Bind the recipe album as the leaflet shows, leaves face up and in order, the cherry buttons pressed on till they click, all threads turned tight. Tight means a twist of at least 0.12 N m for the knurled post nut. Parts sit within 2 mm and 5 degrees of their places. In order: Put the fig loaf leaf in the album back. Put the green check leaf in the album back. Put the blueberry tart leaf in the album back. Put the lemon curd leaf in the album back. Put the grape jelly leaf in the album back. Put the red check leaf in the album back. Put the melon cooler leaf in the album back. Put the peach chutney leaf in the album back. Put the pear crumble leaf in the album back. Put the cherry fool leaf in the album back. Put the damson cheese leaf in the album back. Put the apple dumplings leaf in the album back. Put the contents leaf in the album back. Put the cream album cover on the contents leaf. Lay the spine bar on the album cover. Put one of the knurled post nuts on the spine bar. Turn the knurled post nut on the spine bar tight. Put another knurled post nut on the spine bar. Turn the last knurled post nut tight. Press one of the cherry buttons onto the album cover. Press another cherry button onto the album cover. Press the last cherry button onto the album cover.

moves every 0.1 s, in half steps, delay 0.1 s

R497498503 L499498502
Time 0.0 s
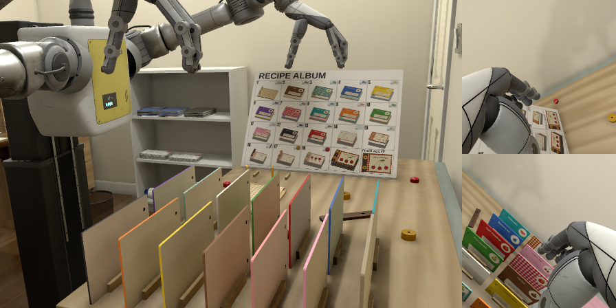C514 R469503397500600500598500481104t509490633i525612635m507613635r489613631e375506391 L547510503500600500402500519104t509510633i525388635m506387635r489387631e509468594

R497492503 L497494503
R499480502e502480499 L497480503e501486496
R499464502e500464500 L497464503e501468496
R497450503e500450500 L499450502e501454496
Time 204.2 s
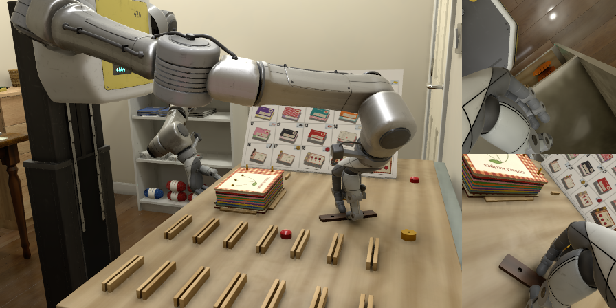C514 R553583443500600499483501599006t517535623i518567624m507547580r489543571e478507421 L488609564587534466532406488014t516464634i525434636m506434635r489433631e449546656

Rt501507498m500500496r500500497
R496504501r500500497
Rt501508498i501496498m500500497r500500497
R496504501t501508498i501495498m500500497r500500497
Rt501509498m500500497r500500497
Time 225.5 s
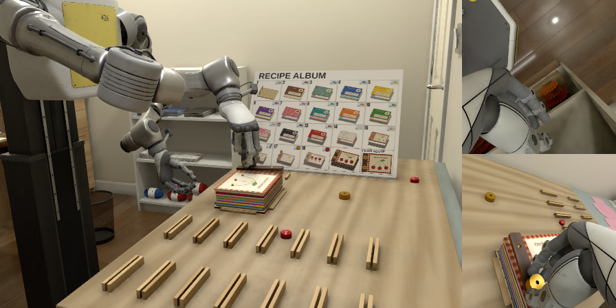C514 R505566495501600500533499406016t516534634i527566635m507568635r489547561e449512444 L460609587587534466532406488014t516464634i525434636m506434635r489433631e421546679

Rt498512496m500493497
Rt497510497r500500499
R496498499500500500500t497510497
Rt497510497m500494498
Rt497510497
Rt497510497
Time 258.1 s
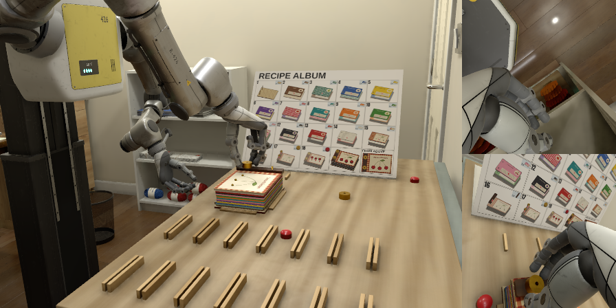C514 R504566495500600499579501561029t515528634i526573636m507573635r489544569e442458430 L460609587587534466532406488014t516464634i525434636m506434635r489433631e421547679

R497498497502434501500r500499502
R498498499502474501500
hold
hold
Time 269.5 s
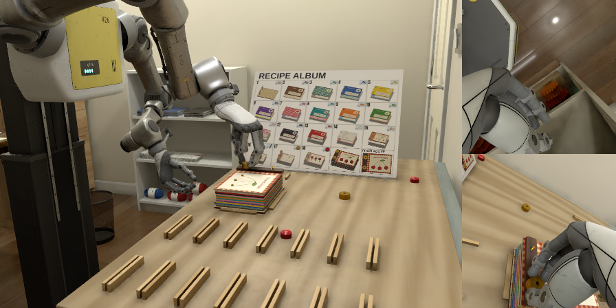C514 R505566495500600500571500430015t516535633i526564634m506568635r489547560e457463448 L460609587587534466532406488014t516464634i525434636m506434635r489433631e421547679

R498498499t497519494i498495498
Rt497519494
Rt497519493
Rt497519494
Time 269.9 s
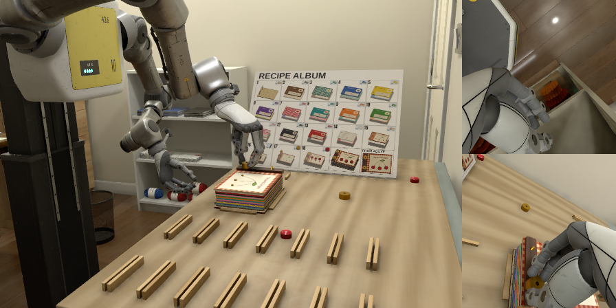C514 R505566495500600500571500430015t516535634i526564635m506568635r489547560e457463448 L460609587587534466532406488014t516464634i525434636m506434635r489433631e421547679

Rt497519494
Rt497519494
Rt497519493
Rt496519493
Rt497518494i499496499m499485493
Rt498509497i499498499m500492497
R495500497t500499500i499500500m501500500
R494498495i500501500m500501500
hold
R495494497t500499500i500501500m500500499
R496486499t500499500m500501500
R498474501t499495500i499505499m500505500r500499501
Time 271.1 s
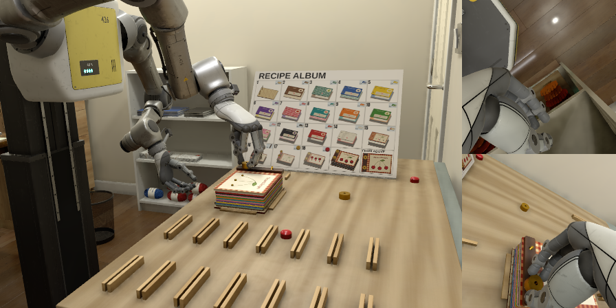C514 R505566495500600500571500429020t516532634i527567635m506569635r489547560e457463448 L460609587587534466532406488014t516464634i525434636m506434635r489433631e421547679

R498464501i499507499m500505500r500498505
R498468501i499506500r500497507
R498482499i500503501r500498507
Rr500499505
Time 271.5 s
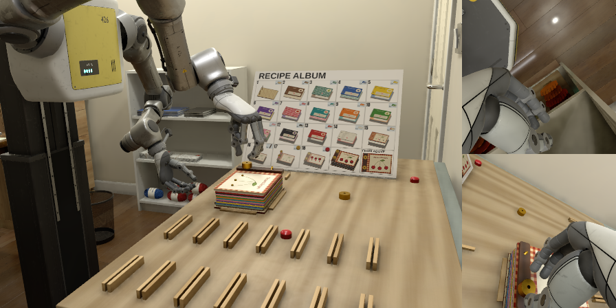C514 R504560495500600500571500429030t515528634i526574634m507574635r489545565e455459447 L460609587587534466532406488014t516464634i525434636m506434635r489433631e421547679

Rr500500504
Rt500499500i500501500m500501500
R524498489500478500500t499497500i500503500m500503500e493496490
R566500470500444500500e474494462
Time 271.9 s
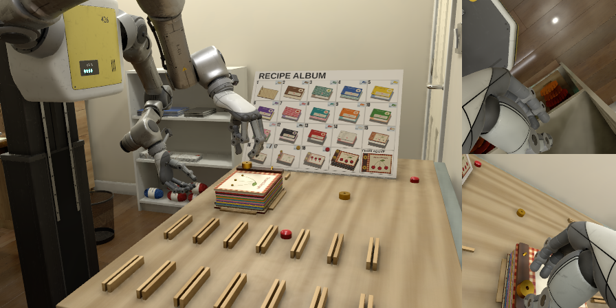C514 R504560495500600500571500429031t515527634i526574635m507574635r489544571e455458447 L460609587587534466532406488014t516464634i525434636m506434635r489433631e421547679

R597498453501420498500e464500448
R605498445501412498500e464506448
R607498446501410498500e478508467
R610504447501412498500e498510494
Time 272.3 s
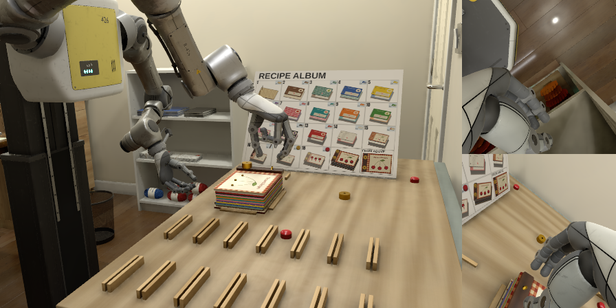C514 R521560488499600499595501470037t514525634i526577635m507577635r489544571e450458440 L460609587587534466532406488014t516464634i525434636m506434635r489433631e421547679

R608514448503422497500e523510529
R606528449503436497500
R594534456501454498500
R572534469501472496500
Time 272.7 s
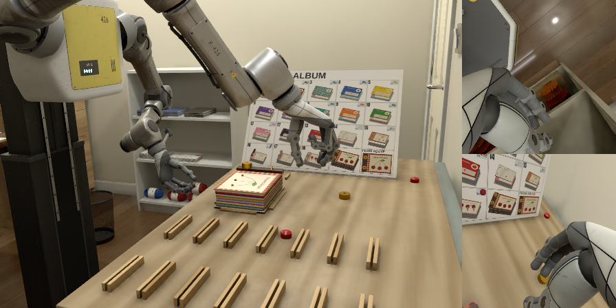C514 R543564477499600500597501524037t514524634i526577635m507577635r489544571e455459446 L460609587587534466532406488014t516464634i525434636m506434635r489433631e421547679

R558530477501484496500e533568549
R550530477501488496500e521594521
R530520483499492498500e507576504
Re501540496
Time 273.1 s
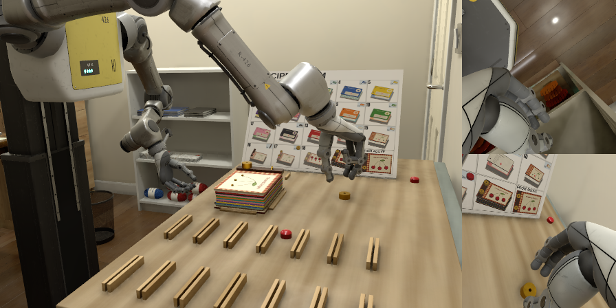C514 R557571472500600500592500539037t514524634i526577635m507577635r489544571e463471458 L460609587587534466532406488014t516464634i525434636m506434635r489433631e421547679

R499500496
hold
hold
R498516501t500501500i500499500m500499500
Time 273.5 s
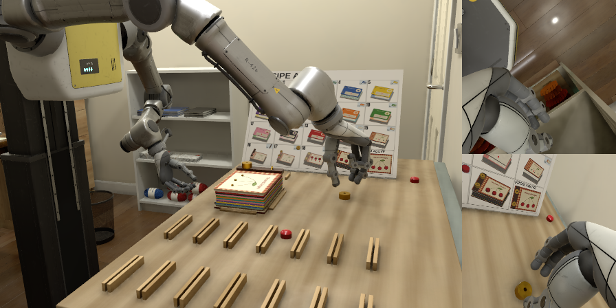C514 R559572471500600500591500540037t514524634i526577635m507577635r489544571e463475457 L460609587587534466532406488014t516464634i525434636m506434635r489433631e421546679

R498534501t500503500
R497536503t500507499i499497500m500497499r500500498e498546501
R498522501t500501500i499500500m500499500r500499500e497538497
R496514499t500504500i500498500m500497500r500500499e497528497
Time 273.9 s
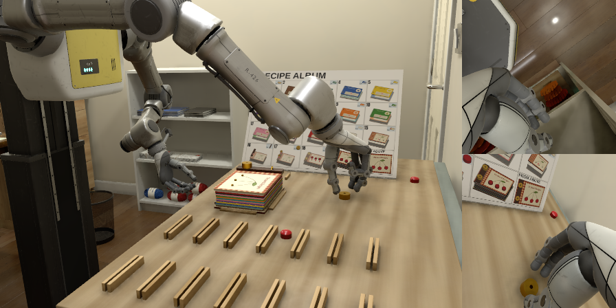C514 R559577471500600500592500540034t515526634i526576635m507576635r489544571e463481457 L460609587587534466532406488014t516464634i525434636m506434635r489433631e421547679

R496506499t499497501i501500500m500500501r500500501e497522497
R496506499e498518501
R498502499e499512502
Rm500501500
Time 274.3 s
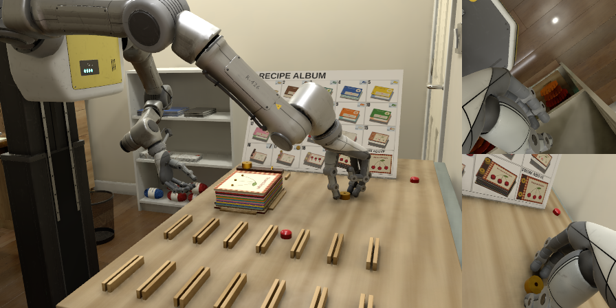C514 R559580471500600500592500540032t515527634i526575635m507575636r489544571e462484456 L460609587587534466532406488014t516464634i525434636m506434635r489433631e421547679

hold
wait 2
R496498499500502500500t500503500i500499500m500498500
Rt501506500i500495500m500494500
Re497512497
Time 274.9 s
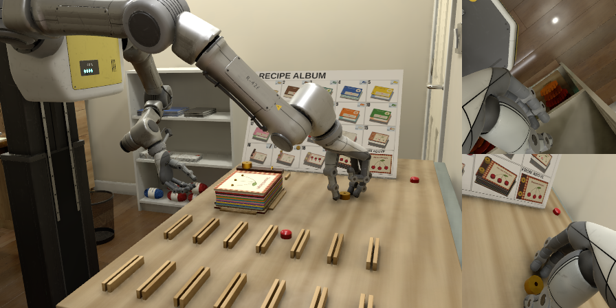C514 R559580471500600500592500540033t515526634i526575635m507576636r489544571e462484456 L460609587587534466532406488014t516464634i525434636m506434635r489433631e421547679

Rt501506500i500495500m500494500
Rt501504500i500495500m500496500
Rt501506498i499497499m500497498
Rt501515495i499495498m500494497r500500497
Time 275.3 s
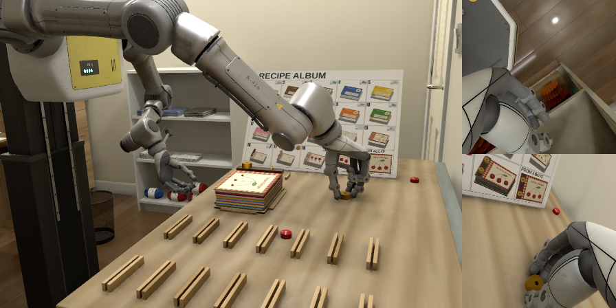C514 R559580471500600500592500539020t515532635i526569635m507568636r489544571e462485455 L460609587587534466532406488014t516464634i525434636m506434635r489433631e421547679

Rt501511497i499497499m500495498
Rt500511497i499495499m500494498r500500497
Rt500513496i499493498m500492497r500500497
Rt501513496r500500497
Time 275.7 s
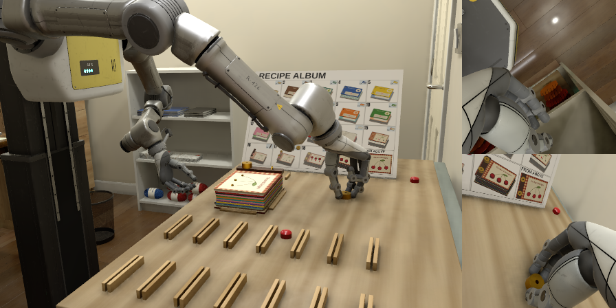C514 R559580471500600500592500539017t516535634i526568635m507568635r489544568e462485455 L460609587587534466532406488014t516464634i525434636m506434635r489433631e421547679

Rt500512496r500500497
Rt500512497r500501497
Rt500511497i499495499m499493498r500501497
Rt500511497r500501497
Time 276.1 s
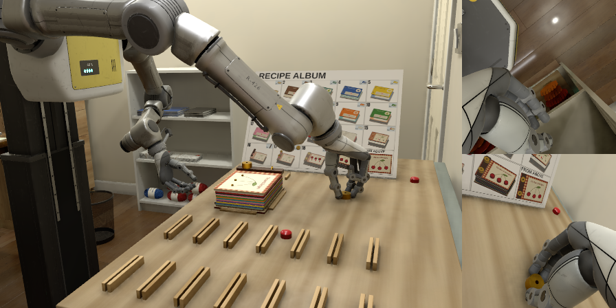C514 R559580471500600500592500539016t516535634i526567635m507567635r489544564e462485455 L460609587587534466532406488014t516464634i525434636m506434635r489433631e421547679

Rt500511497m500494498
Rt500510497r500501498
Rt500509498i499496499m500495498
R488476503502496499500t500508498r500502499
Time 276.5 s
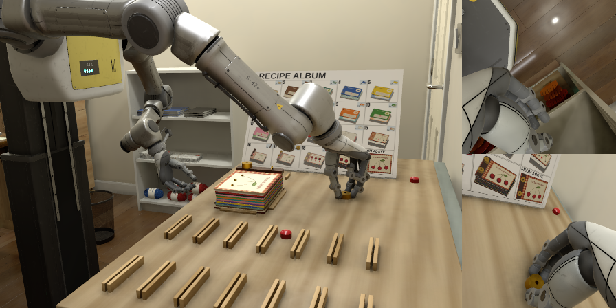C514 R559580471500600500592500539017t516535634i526567635m507567635r489545561e462485455 L460609587587534466532406488014t516464634i525434636m506434635r489433631e421547679

R474440510502486499500t499508498i499497499m500496498
R455414517499472498500t500509498
R432412526500458500500t500509497i499496499m500495498
R423426530500444500500t500510497
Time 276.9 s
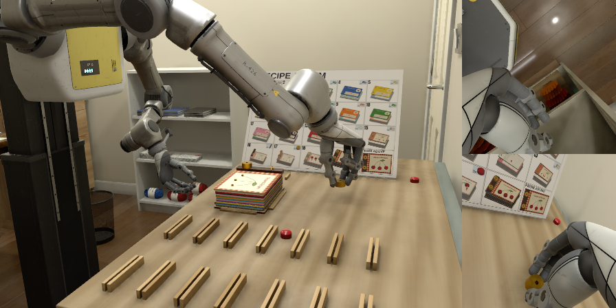C514 R555571473501600500588499548017t516534634i525568635m507567635r489547560e459475450 L460609587587534466532406488014t516464634i525434636m506434635r489433631e421547679

R428444531501430502500t499511497i499495499m500494498
R439466526501422502500t499512496i499494498
R452480520501418504500t499512496m500493497e504538499
R461490516501418504500t499512497
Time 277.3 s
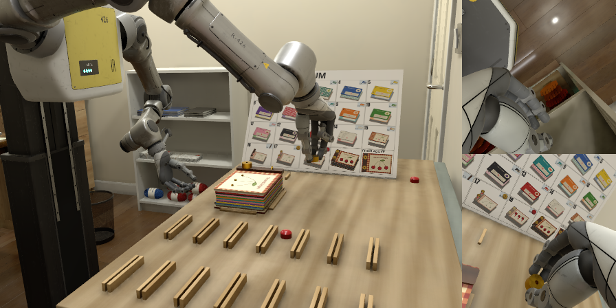C514 R541559479502600499558500582017t516535634i525568635m507567635r489547560e454466443 L460609587587534466532406488014t516464634i525434636m506434635r489433631e421547679

R462498513501420504500t499512496
R463496517501420502500t499514496i499494498
R461494517501418502500t499514496e530550547
R463494517501418502500t499514496
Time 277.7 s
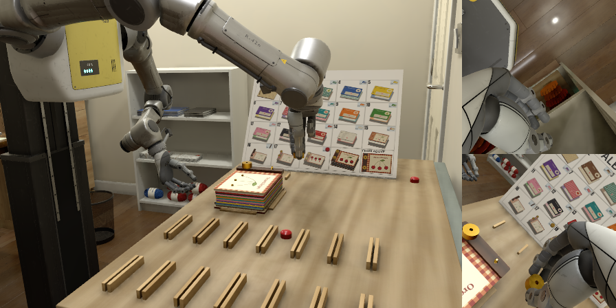C514 R534558482501600500505500600016t516535634i525567635m507567635r489547560e457474447 L460609587587534466532406488014t516464634i525434636m506434635r489433631e421547679

R463498515499420502500t499513496
R463496515498418501500t499513496
R461496516498418501500t499513496e525524557
R461494517499418502500t499513496
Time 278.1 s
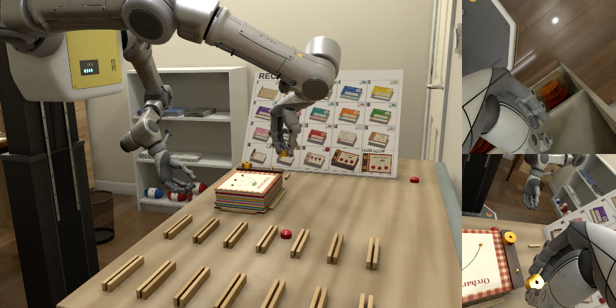C514 R527558486502600501450500586016t516535634i525567635m507567635r489547560e462480457 L460609587587534466532406488014t516464634i525434636m506434635r489433631e421547679

R461496516499418502500t499513496
R470494511499436502500t499513496
R481496506499468502500t499513496
R492498500498490501500t498513496
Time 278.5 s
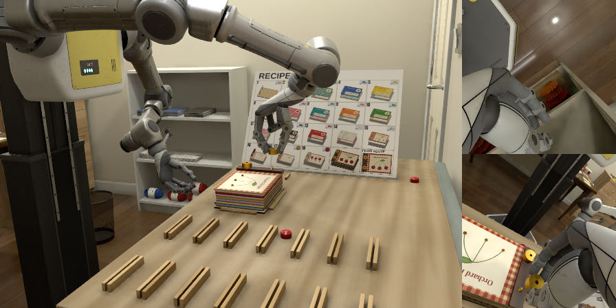C514 R520557489501600501413500549016t516535634i525567635m507567635r489547560e466479465 L460609587587534466532406488014t516464634i525434636m506434635r489433631e421547679

R496498499t498513496
Rt498513496
Rt498513496
Rt498513496
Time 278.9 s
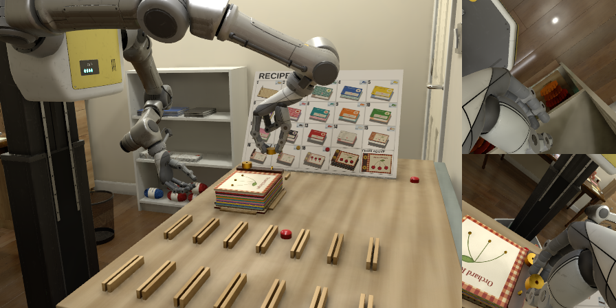C514 R520557489501600500410500545016t516535634i525567635m507567635r489547560e466479466 L460609587587534466532406488014t516464634i525434636m506434635r489433631e421547679

R498500499t498513496
R497510497t498513496
R497522497501500502500t498513496
R497530497t498513496
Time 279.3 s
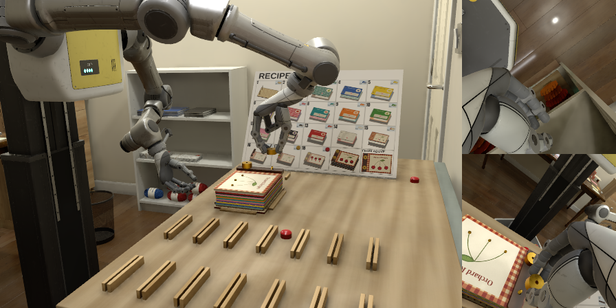C514 R520557489501600500411501545016t516535634i525567635m507567635r489547560e466480466 L460609587587534466532406488014t516464634i525434636m506434635r489433631e421547679

R499530496t498513496i500494498
R497520497t498513496
R495512497t498513496
R496504499t498513496i499495499
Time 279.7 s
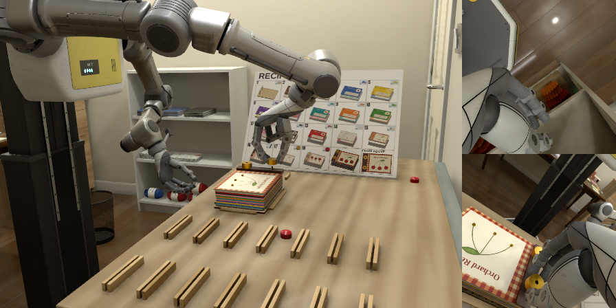C514 R520563488499600501411499545016t516535634i526567635m507567635r489547560e466486468 L460609587587534466532406488014t516464634i525434636m506434635r489433631e421547679

R496502499t498513496
R496502499t498513496
R498504499t497508498i499497499m499495498
R498504499t497507498
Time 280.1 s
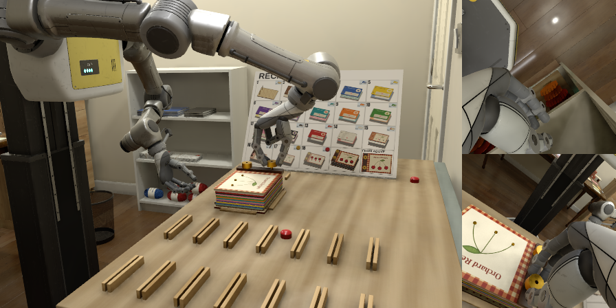C514 R520565488500600500411499545016t516535634i527567635m507567635r489547560e466487469 L460609587587534466532406488014t516464634i525434636m506434635r489433631e421547679

R496504499t497507498m500496499
Rt497507498i499497499
Rt497508497
Rt497508498
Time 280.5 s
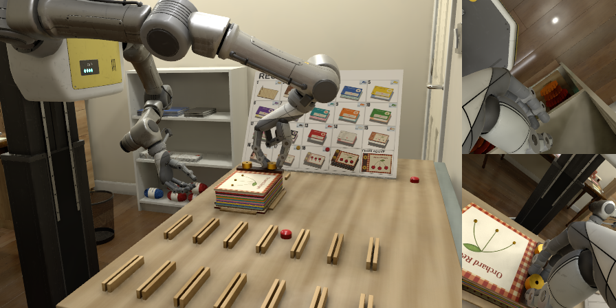C514 R520566488500600500411499545017t516534634i526567635m506567635r489547560e466488469 L460609587587534466532406488014t516464634i525434636m506434635r489433631e421547679

Rt497508498
Rt497511497i499496499m500494498
R496498501t497513496i499495498m500493497
R495498504498508499500t497513496i499494498
R494498502498544499500t497513496
R494498502500586500500t497515496
R495498497502608499500t498517495i499494499m499493498e461464395
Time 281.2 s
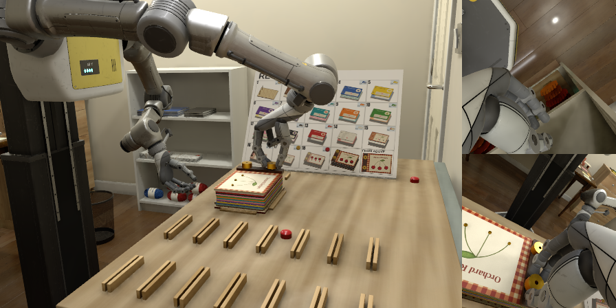C514 R520566489500600499421501561016t516534634i526567634m507566635r489547560e465486466 L460609587587534465532406488014t516464634i525434636m506434635r489433631e421547679

R495498497501614498500t498519494i499493498m499492497
R494498500501614498500t498520493i498492497m499491496
R494498502503614497500t498519494i498493498
R496498501503612497500t498518494m500492497
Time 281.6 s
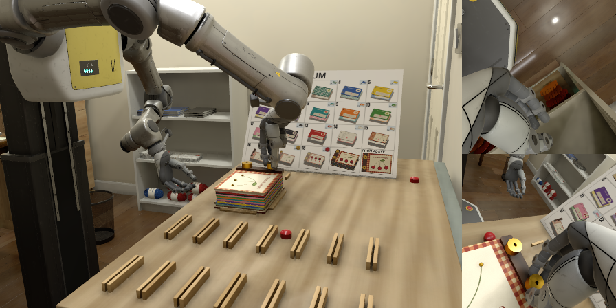C514 R520566489500600498479502598015t516535634i526566634m506566635r489547560e456477444 L460609587587534466532406488014t516464634i525434636m506434635r489433631e421547679

R496498501503614497500t497518494
R496498501503614497500t497517494
R496498501501612498500t497517495i499494498m500493498
R497498503502604499500t497516495
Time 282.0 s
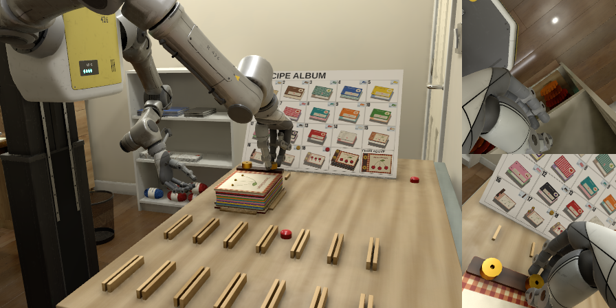C514 R519566489500600499564501577015t516535634i526566635m506566635r489547560e446467432 L460609587587534466532406488014t516464634i525434636m506434635r489433631e421547679

R497498503502596499500t497515495
R497498503499588498500t497515495i499495498m500494497e531440564
R499498502498582499500t496514495e532462560
R498498501498578499500t496514496i499496499e525484543
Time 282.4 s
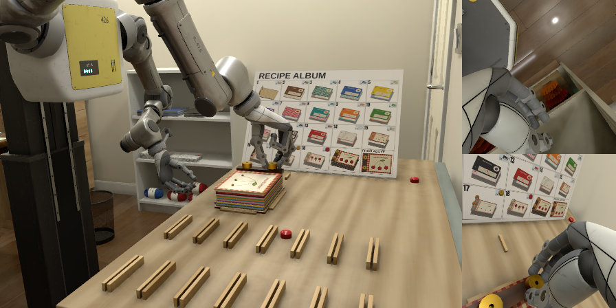C514 R519566489500600501598500522015t516535634i526566635m506566635r489547560e449453441 L460609587587534466532406488014t516464634i525434636m506434635r489433631e421547679

R498498501498580499500t496515496i499495499e523510531
R498498501498586499500t497517494i499494498m500493497e522534519
R498498501498592501500t496517494e528546525
R498498501498600501500t496516495
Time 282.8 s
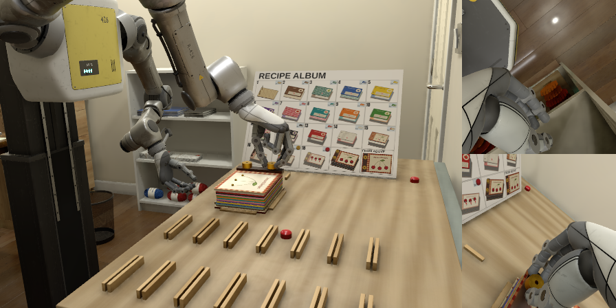C514 R519566489501600501593500464015t516535634i527567635m506566635r489547560e454454446 L460609587587534466532406488014t516464634i525434636m506434635r489433631e421547679

R498498501496608501500t496514495
R498498501496612501500t496515495e545522583
R496498501498606501500t496515495
R496496501498570501500t496516495i498493498
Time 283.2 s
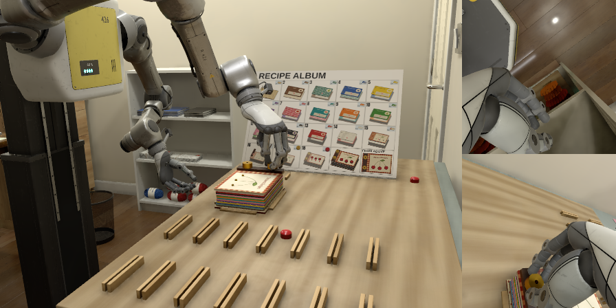C514 R520566489500600501544500410015t516535634i527567635m506566635r489547560e461460457 L460609587587534466532406488014t516464634i525434636m506434635r489433631e421547679

R496498501498530501500t496516495
R496498499t496516495
Rt496516495
Rt496512496i498494498m500494498
